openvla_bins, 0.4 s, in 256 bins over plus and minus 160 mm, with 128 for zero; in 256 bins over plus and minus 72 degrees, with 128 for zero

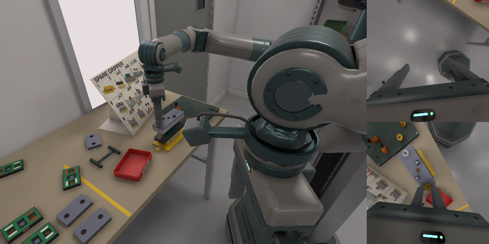R -96 -8 799, 1 81 59, 24 57 -79, 23. L 99 172 323, 1 81 59, -3 -59 81, 128. Base. Camera 604, -1 -81 -59

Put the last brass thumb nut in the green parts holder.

128 116 123 128 133 132 0 128 128 128 128 128 128 255 128 128 128
